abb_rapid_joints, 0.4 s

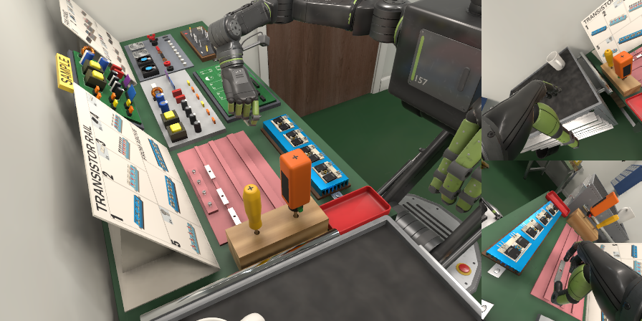R joints 92 62 -85 94 117 -70 -58, 483 -253 880, 13 -2 -99, 10 100 -1, 29, tips 16 16 108, 16 77 109, 7 44 64, -10 42 57, -22 41 52. L joints 102 50 -46 97 76 -116 38, 458 288 1124, 0 0 -100, -100 0 0, 96, tips 15 12 123, 21 -106 124, 4 -106 125, -13 -107 122, -28 -104 102. Torso joints 272. Base. Camera 814 425 1431, -30 -67 -68, -87 49 -10
T_ROB_R: MoveAbsJ [92.4,62.5,-84.6,94.4,117.4,-70.0,-57.9], vmax, fine, tool0;
T_ROB_R: g_MoveTo 29.1;
T_ROB_R: Set_thumb [15.6,16.5,108.1];
T_ROB_R: Set_index [15.8,77.1,108.9];
T_ROB_R: Set_middle [6.6,44.0,64.5];
T_ROB_R: Set_ring [-10.1,42.0,57.4];
T_ROB_R: Set_little [-21.8,41.4,52.4];
T_ROB_L: MoveAbsJ [102.2,49.8,-46.0,97.2,76.1,-115.5,38.2], vmax, fine, tool0;
T_ROB_L: g_MoveTo 96.0;
T_ROB_L: Set_thumb [15.0,12.0,123.1];
T_ROB_L: Set_index [21.1,-105.6,124.2];
T_ROB_L: Set_middle [4.0,-106.2,125.3];
T_ROB_L: Set_ring [-12.6,-106.9,121.5];
T_ROB_L: Set_little [-28.1,-104.4,102.2];
Set_torso [272.5];
Set_base [0.0,0.0,0.0];

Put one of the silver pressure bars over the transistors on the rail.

T_ROB_R: MoveAbsJ [90.7,73.4,-85.5,114.4,115.3,-64.9,-49.5], vmax, fine, tool0;
T_ROB_R: g_MoveTo 14.1;
T_ROB_R: Set_thumb [15.7,19.4,107.7];
T_ROB_R: Set_index [15.7,74.3,108.2];
T_ROB_R: Set_middle [6.6,44.1,64.4];
T_ROB_R: Set_ring [-10.5,41.4,57.8];
T_ROB_R: Set_little [-21.5,41.5,52.5];
T_ROB_L: MoveAbsJ [101.7,50.1,-46.1,97.6,76.0,-115.1,38.3], vmax, fine, tool0;
Set_torso [275.5];
Set_base [0.1,-0.2,0.0];
